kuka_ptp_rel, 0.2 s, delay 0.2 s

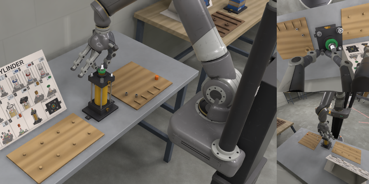R joints -6 31 -8 99 -11 59 -96, 620 2 220, 0 -1 -100, 23 97 -1, 14, tips 0 -20 176, 30 124 157, 0 17 178, -30 124 157. Torso joints 830. Base. Camera -253 967 1101, 44 -65 -62, -78 -62 10

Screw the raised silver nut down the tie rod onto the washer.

PTP_REL {A1 -3.49, A2 0.45, A3 -4.87, A4 -0.14, A5 3.40, A6 0.36, A7 20.00}
GRIP(0.0)
SET_thumb({thumb_x 0.0, thumb_y 3.9, thumb_z -2.7})
SET_index({index_x 0.0, index_y -4.7, index_z 3.7})
SET_middle({middle_x 0.0, middle_y -7.9, middle_z -4.6})
SET_ring({ring_x 0.0, ring_y -4.3, ring_z 3.3})
